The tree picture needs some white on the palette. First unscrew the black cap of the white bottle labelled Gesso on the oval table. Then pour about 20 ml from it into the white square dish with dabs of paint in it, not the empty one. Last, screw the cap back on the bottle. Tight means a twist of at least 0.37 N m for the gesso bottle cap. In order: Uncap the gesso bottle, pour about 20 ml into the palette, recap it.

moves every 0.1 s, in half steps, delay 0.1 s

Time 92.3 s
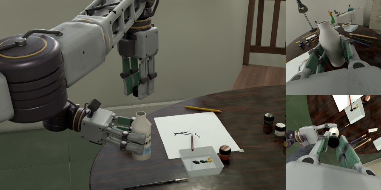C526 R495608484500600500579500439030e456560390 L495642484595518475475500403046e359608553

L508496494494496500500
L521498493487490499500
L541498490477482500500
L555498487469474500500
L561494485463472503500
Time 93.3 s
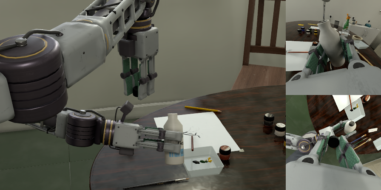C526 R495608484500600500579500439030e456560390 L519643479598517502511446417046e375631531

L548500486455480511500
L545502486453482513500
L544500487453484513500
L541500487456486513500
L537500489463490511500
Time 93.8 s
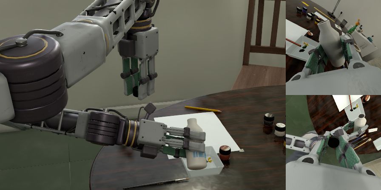C526 R495608484500600500579500439030e456560390 L532645476595530507529419448046e386636518

L528500492470492510500
L518500493480494506500
L511496494489496503500
L504496496496498501500
hold
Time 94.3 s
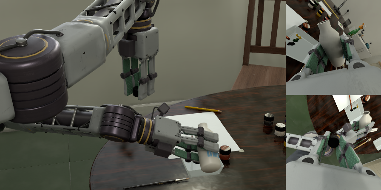C526 R495608484500600500579500439030e456560391 L536646475594535506534415461046e391636514

hold
hold
hold
hold
hold
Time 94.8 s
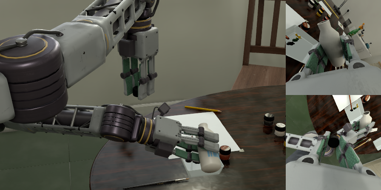C526 R495608484500600500579500439030e456560390 L536646475593535506534415461046e391636514

hold
hold
hold
hold
hold
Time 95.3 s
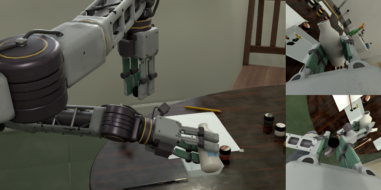C526 R495608484500600500579500439030e456560390 L536646475593535506534415461046e391636514

hold
hold
L499496499
hold
hold
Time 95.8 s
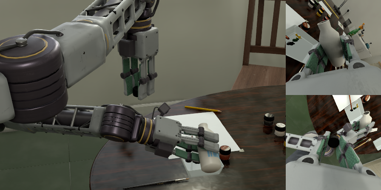C526 R495608484500600500579500439030e456560390 L536646475593535506534415461046e391636514

hold
hold
hold
hold
hold
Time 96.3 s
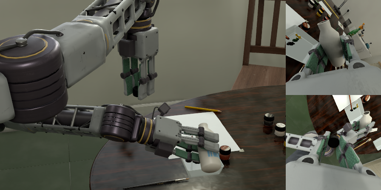C526 R495608484500600500579500439030e456560390 L536646475593535506534415461046e391636514

L500498497486500500500
L500500497472500497500
L500502497467500496500
L499500499467500496500
L497498497469500497500
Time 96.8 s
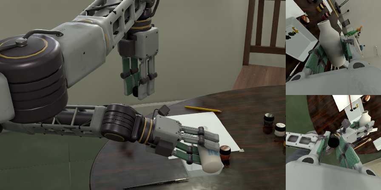C526 R495608484500600500579500439030e456560390 L536647475594534498533408480046e389638513

L497498500469500497500
L497496500469500497500
L497496500469500497500
L499496499482500499500
L500494500493500499500
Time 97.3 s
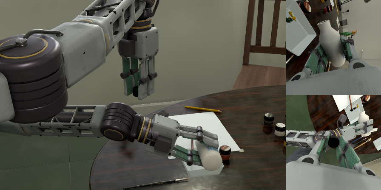C526 R495608484500600500579500439030e456560390 L536647475595530490531405505046e386639512

hold
L499496499
L497496497500500500500
L497496497497500500500
L499496499
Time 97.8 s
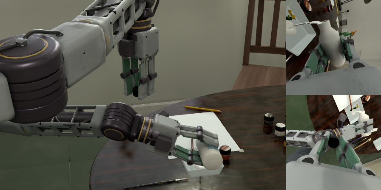C526 R495608484500600500579500439030e456560390 L536647475595530490530405507046e386639513

L499498499
hold
L497498497499500499500
hold
hold
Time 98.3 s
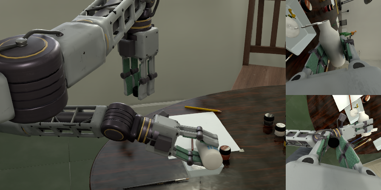C526 R495608484500600500579500439030e456560390 L536647475595529489530405507046e386640512

L499496499499500501500
L499496499501500501500
L500496497518500501500
L500496494535500502500
L499494496530500501500
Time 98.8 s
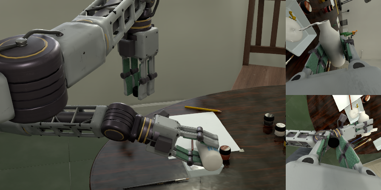C526 R495608484500600500579500439030e456560390 L536647475595532494531405493046e387639513

hold
L499496501503500500500
L497496503
L496496504
L497496503
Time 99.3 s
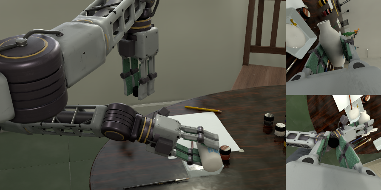C526 R495608484500600500579500439030e456560391 L536647476594532495532406490046e387638514

hold
hold
L499496499
hold
hold
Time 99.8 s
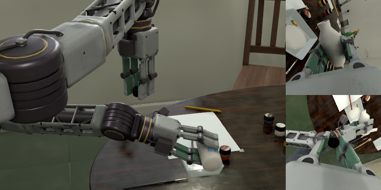C526 R495608484500600500579500439030e456560390 L536647476594532495532406490046e387638514

hold
hold
hold
hold
L499494499507500501500
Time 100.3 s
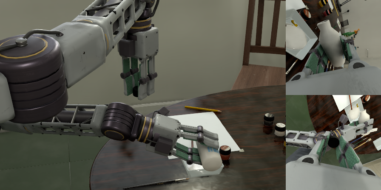C526 R495608484500600500579500439030e456560390 L536647476594532495532406490046e387638514

L499492496516500501500
L499492496528500503500
L496492496538500502500
L489490500547502499500
L479488501547506496500
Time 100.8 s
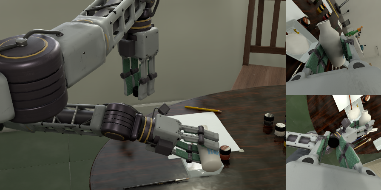C526 R495608484500600500579500439030e456560390 L535646476594533505532414460046e390636515

L466486506545508492500
L456486507545510489500e467498527
L452488508545514486500
L453490510545516486500
L452494508544516487500
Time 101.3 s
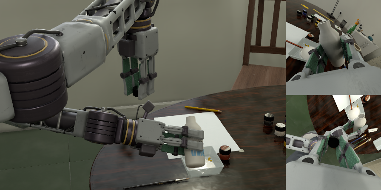C526 R495608484500600500579500439030e456560390 L525644479597522505519433429046e381634524

L452494506542518489500
L449492506544520490500
L448492507542520492500
L445494507544522493500
L442496507542524494500
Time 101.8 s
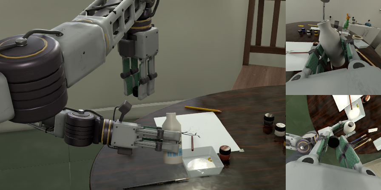C526 R495608484500600500579500439030e456560390 L510643481599514493498469405046e370626538

L441496508540526494500
L442496510537526497500
L448498510531524500500
L455498508525520500500
L469496506517514500500
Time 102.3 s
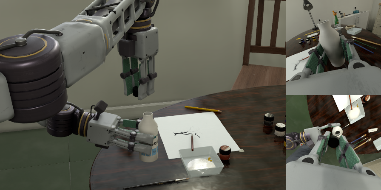C526 R495608484500600500579500439030e456560390 L496643483596517477477497403046e360612551

L483496503510510499500
hold
L499496499
hold
hold
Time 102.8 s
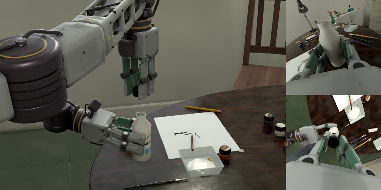C526 R495608484500600500579500439030e456560390 L495643484595517475474500403046e359609552

hold
hold
hold
hold
hold
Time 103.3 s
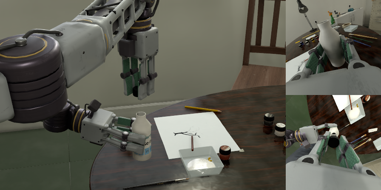C526 R495608484500600500579500439030e456560390 L495643484595517475475500403046e359609552

hold
hold
hold
hold
hold
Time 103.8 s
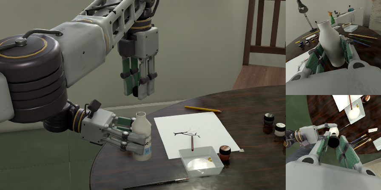C526 R495608484500600500579500439030e456560390 L495643484595517475475500403046e359609552

hold
R499508496
R501524496
R503540494
R500548494
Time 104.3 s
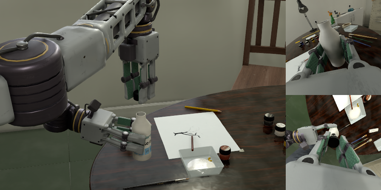C526 R496614484500600500579500439030e457562390 L495643484595517475475500403046e359609552

R496544496
R496532499e497514506
R497522497e497506506
R497514497
R497514497
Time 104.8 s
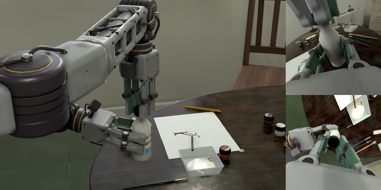C526 R495622484500600500579500439030e457566389 L495643484595517475475500403046e359609552

R499512499
R497510497
R497508497
L497494497
hold
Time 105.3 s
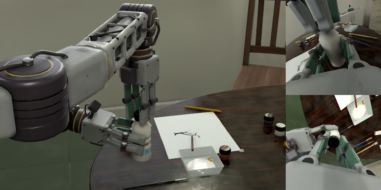C526 R495624484500600500579500439030e457567390 L495643484595517475475500403046e359609552

hold
R497502497500518500500 L499490499501496499500
R497502497500540500500 L499490499501492499500
R497504497500560500500 L500492497500490500500
R497504497500576500500 L500492497500486500500
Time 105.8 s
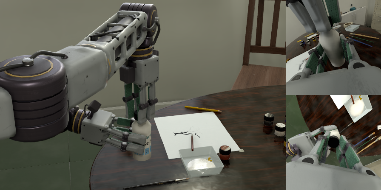C526 R495624484500600500555500417030e457568390 L495643484596518481480499402046e359610552

R496504499500584500500e494504508 L499492499501484499500
R496504499501586499500 L499492499501484499500
R496504499501586499500 L497492497501484499500
R497506497501588501500e497502511 L497494497500484500500
R499504499501588501500 L497494497500484500500
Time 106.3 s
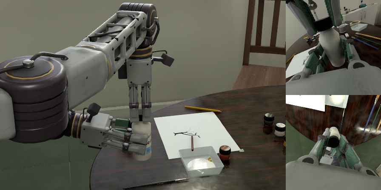C526 R495624484500600500489500401030e457568390 L495643484598518494494500400046e361614549

R499504499500586500500 L497494497501484499500
R497502500500586500500 L497494497501484499500
R499504499500586500500 L499494496501484499500
R499504499501588499500 L499494496501484499500
R499504499503588500500e497506506 L496494496501484499500
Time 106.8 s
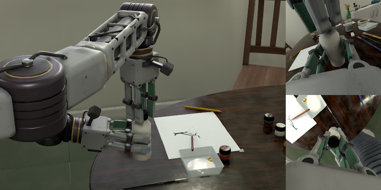C526 R495624485501600500417500444030e456569391 L495643484598518510510500401046e363620545

R499504499501588501500 L496492496500484500500
R499504499501586501500 L497492494500484500500
R499506499501586499500e497506508 L497494494501484499500
R500504497501586499500 L499492496501484499500
R500504497503586500500 L497492494501484499500
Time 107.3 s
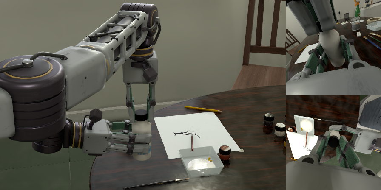C526 R496624485500600499401500510030e456569392 L495643484596518523524500403046e366627539

R500502497503586500500 L497492497501484499500
R500504497501588499500e497500506 L496494496501484499500
R500504497501588499500 L496494496501484499500
R500502497501586499500 L497492494500486497500
R500504494501584499500 L497492494501486499500
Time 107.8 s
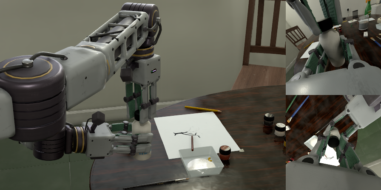C526 R496624485500600499442500582030e456569392 L495643484591518538538500408046e369632532

R500504494501584499500 L496492496501484499500
R500504494501586499500 L496492496501484499500
R500504494501586499500e500500503 L496492496501484499500
R500504494501586499500 L494492497501484499500
R500502494501586499500 L496492496500484497500
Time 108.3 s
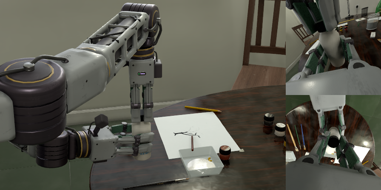C526 R496624484499600500515500599030e456569391 L495643484584518551551500414046e373636525

R501504493501584499500 L496494496500484497500
R501504493501582499500 L497494497501484499500
R501504493501584499500 L499494496501484499500
R501502493501580499500e501502501 L499494496499484499500
R499502493500572500500 L497494497500486500500
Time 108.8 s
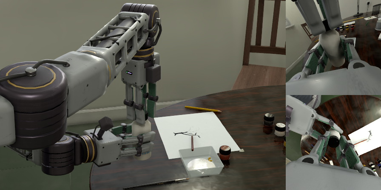C526 R496624484500600500573500569030e456571390 L495643484577518561562500422046e377640517

R499502496500560500500 L497494497501490499500
R497504497501548499500 L497496497501492499500
R497502497500534497500 L497494497500492500500
R497502497500520500500
hold
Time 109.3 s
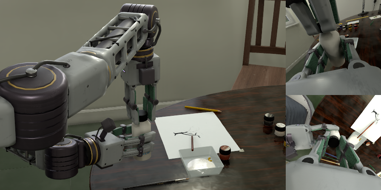C526 R496624484500600500592500540030e456571390 L495643483574518565566500425046e379641514

L499494499501496499500
hold
hold
R497502497501504499518
hold
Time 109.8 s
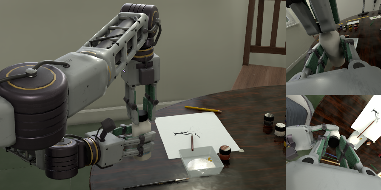C526 R496624484500600500592500539033e457571390 L495642484574517565566500425046e379641514

hold
R500498497500504500500
R500492497500502500506
R497478497
R497462497500500500505
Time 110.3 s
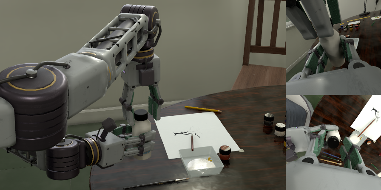C526 R496624484500600500593500538054e457571390 L495642484573517566567500426046e380641513

R499442496
R497434494e499466507
R496442496
R497456497
R497476497
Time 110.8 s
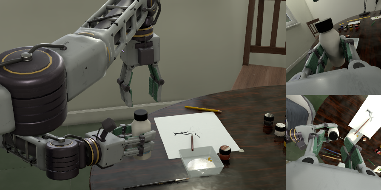C526 R496610483500600500593500538060e457564391 L495642483573517566567500426046e379641513

hold
hold
hold
hold
hold
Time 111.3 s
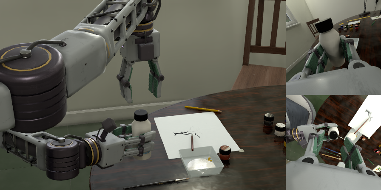C526 R496609483500600500593500538060e456564391 L495642484573517566567500426046e379641513

R496496490 L500496514
R494494483 L501494535500502500500
R490490470 L505494565500506500500
R483484460 L508494591500510500500
R480480449 L511496610500510500500
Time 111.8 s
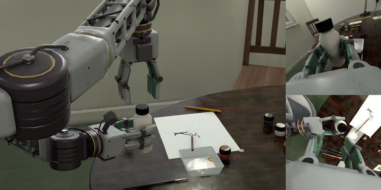C526 R494608478500600500593499538060e460564384 L497642496575518563564500423046e375637523

R479478442 L511500619500510500500
R478478438e520498441 L511498616500510500500
R476478436e516496436 L510496617500510500500
R476478436 L507496615500510500500e466440565
R476480436 L504502615500510500500e469440559
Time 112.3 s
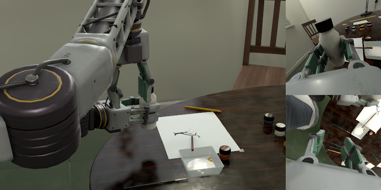C526 R489604463501600500593499538060e465564366 L500643528581518556557500418046e364623542

R478474438 L507494620501510499500
R478478438 L508498619500510500500
R480476443e503486452 L510506612501510501500
R483478452e500472455 L508520599501508501500
R487484465e500480472 L505540574
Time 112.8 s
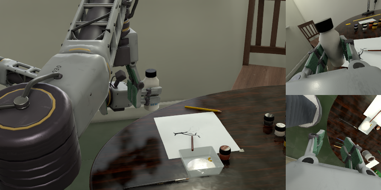C526 R483598448501600501593499537060e466561351 L502646560586517548549500413046e358610552

R493490476e500494486 L501552550500502500500
R496494487e500496497 L500552525
L497544514
L497528506
L499516501
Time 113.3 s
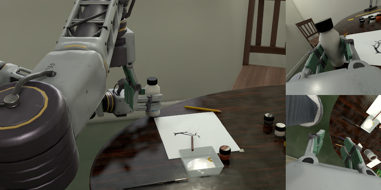C526 R483597446500600500593500538060e466560348 L503658567586517548549500413046e358613550

hold
L497500497
L497498497
hold
L499498499500500500524
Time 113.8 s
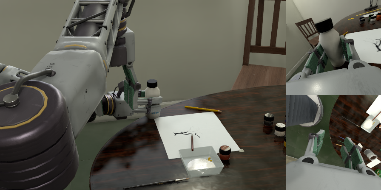C526 R483597446500600500593500538060e466560348 L503658566586517548549500413046e358614549

hold
hold
hold
L497494497500500500513
L487492493
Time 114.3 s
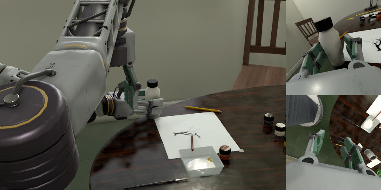C526 R483597446500600500593500538060e466560348 L502659566586518548549500413085e358614549

L475490486500500500522
L456482473
L441474463
L434462459
L435450463
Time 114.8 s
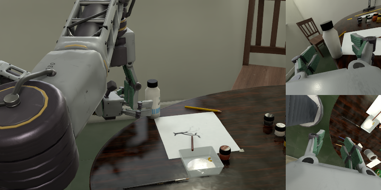C526 R483597446500600500593500538060e466560348 L489653558586518548548500412100e350606554

L442440470
L449438474
L460448480
L473464487
L486480494
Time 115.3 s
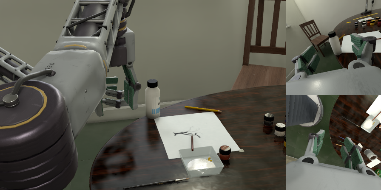C526 R483597446500600500593500538060e466560348 L479641553586518547548500412100e344590560

hold
hold
hold
hold
hold
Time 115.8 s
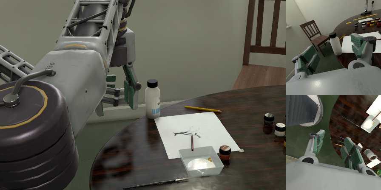C526 R483597446500600500593500538060e466560348 L478641553586518548549500413100e344589560

hold
hold
hold
hold
hold
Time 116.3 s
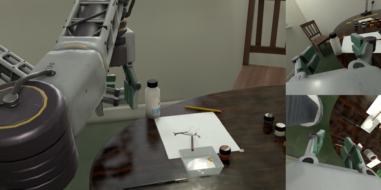C526 R483597446500600500593500538060e466560348 L478641553586518548549500413100e344589560

hold
hold
hold
hold
hold
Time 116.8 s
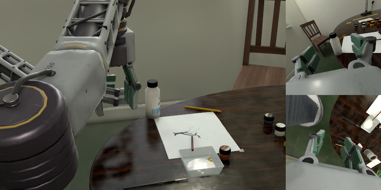C526 R483597446500600500593500538060e466560348 L478641553586518548549500413100e344589560

done
